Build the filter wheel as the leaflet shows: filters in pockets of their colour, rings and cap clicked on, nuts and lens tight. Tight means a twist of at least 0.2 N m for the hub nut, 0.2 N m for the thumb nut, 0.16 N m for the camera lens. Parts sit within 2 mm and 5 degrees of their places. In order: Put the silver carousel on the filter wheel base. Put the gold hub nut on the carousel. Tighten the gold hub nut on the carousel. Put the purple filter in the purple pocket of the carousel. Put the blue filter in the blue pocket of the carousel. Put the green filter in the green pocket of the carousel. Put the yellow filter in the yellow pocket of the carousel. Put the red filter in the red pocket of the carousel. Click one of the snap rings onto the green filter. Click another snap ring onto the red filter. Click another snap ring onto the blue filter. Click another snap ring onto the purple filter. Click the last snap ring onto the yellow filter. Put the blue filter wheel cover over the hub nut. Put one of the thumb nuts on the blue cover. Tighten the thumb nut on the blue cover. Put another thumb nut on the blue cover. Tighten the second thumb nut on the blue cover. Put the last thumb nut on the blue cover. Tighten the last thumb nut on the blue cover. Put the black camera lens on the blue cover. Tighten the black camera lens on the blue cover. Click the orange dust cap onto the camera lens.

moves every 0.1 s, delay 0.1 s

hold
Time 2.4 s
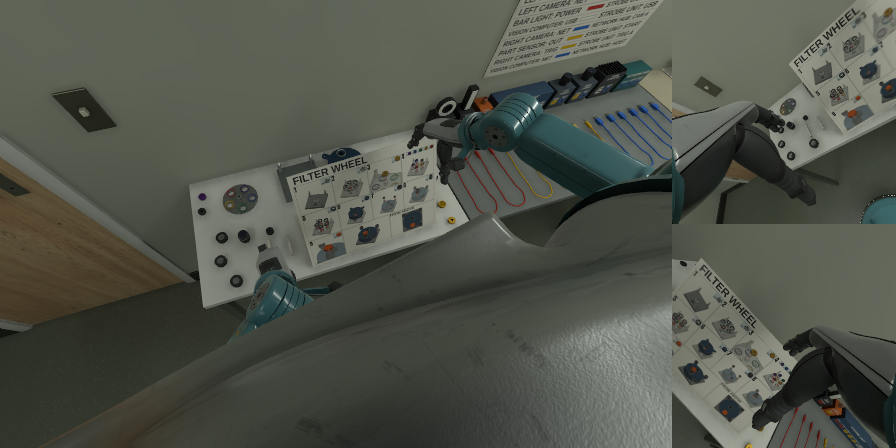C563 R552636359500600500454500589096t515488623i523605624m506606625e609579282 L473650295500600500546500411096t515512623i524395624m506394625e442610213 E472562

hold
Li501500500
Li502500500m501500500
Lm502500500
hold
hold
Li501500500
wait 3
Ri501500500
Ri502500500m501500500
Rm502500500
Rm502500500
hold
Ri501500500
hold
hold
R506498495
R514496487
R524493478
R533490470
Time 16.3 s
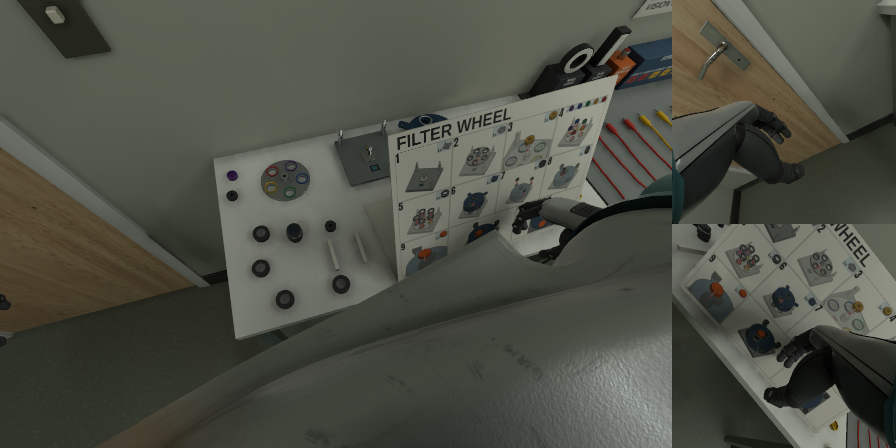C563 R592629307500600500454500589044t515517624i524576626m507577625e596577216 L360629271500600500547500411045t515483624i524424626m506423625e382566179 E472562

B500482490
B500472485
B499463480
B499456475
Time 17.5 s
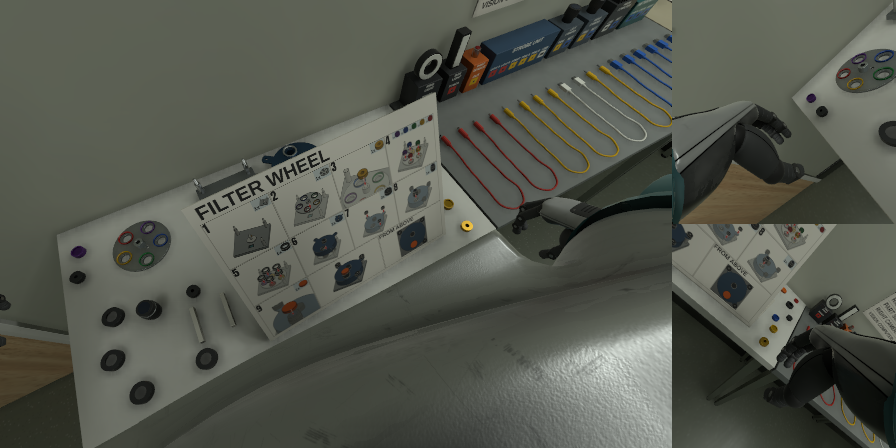C563 R592629306500600500454500589044t515517624i524576626m507577625e596577216 L361629271500600500547500411045t515483624i524424626m506423625e382566179 E472562

B499440467
B499445469
B499451472
B500458476
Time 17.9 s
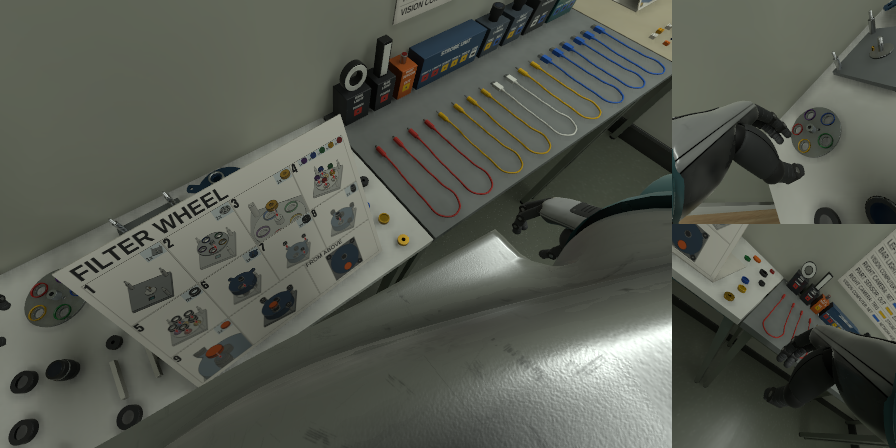C563 R592629306500600500454500589044t515517624i524576626m507577625e596577216 L360629271500600500547500411045t515483624i524424626m506423625e382566179 E472562

B500465480
B500473485
B500482490
B500492496
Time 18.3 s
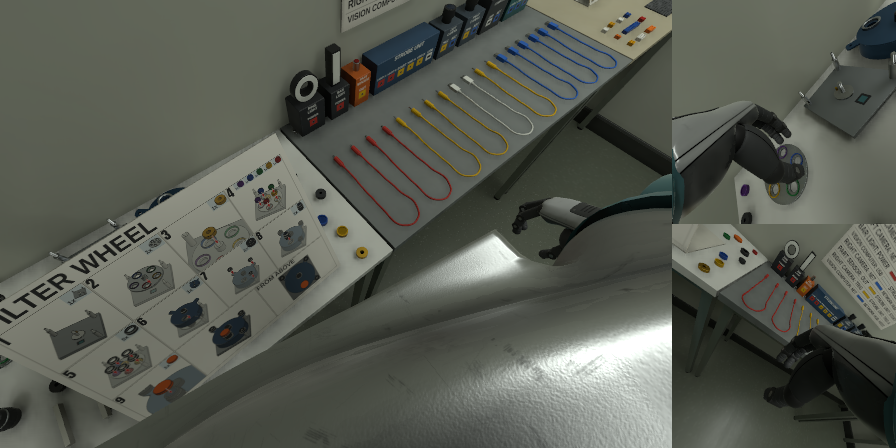C563 R591630306500600500454500589044t515517624i524576626m507577625e596577216 L360629271500600500547500411045t515483624i524424626m506423625e381566179 E472562

hold
hold
hold
hold
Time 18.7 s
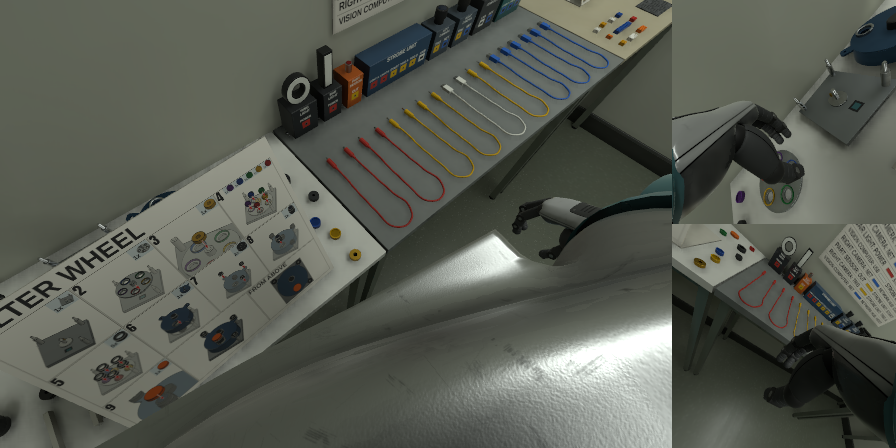C563 R592629307500600500454500589044t515517624i524576626m507577625e597577216 L361629271500600500547500411045t515483624i524424626m506423625e382566179 E472562

hold
hold
hold
E512497
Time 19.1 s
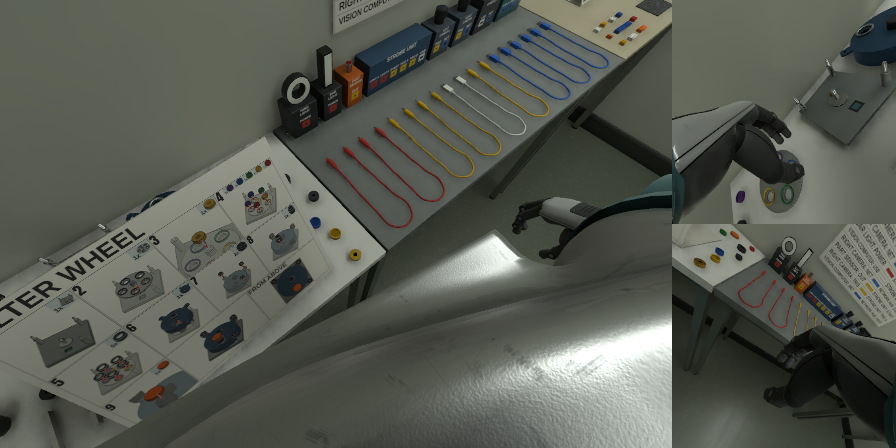C563 R592629307500600500454500589044t515517624i524576626m507577625e596577216 L361629271500600500547500411045t515483624i524424626m506423625e382566179 E472562

E538490
E571481
E598473
E611470
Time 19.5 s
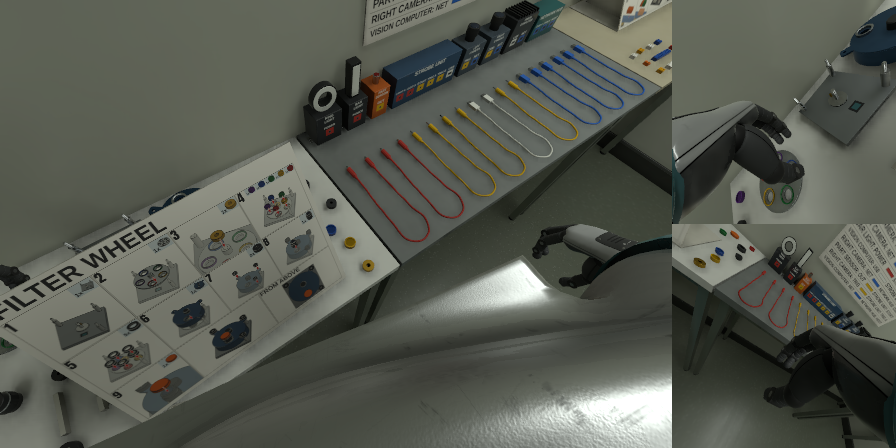C561 R601630292500600500466500594044t515517624i524576626m507577625e593578202 L367630289500600500534500406045t515483624i524424626m506423625e375567195 E480560

E605472
E581478
E548487
hold
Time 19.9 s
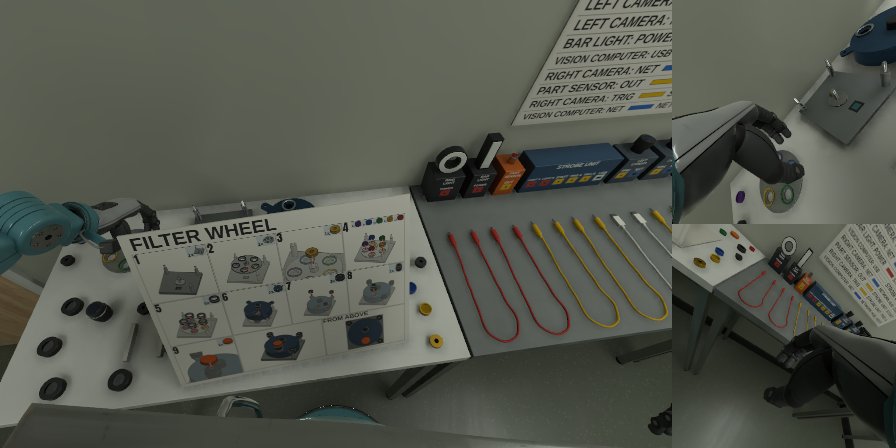C554 R617632240500600500511500599044t515517624i524576626m507577625e571581162 L406632339500600500489500401045t515483624i524424626m506423625e372569251 E506553

hold
hold
hold
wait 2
L494501502500507500500t500496500i500505500m501504500
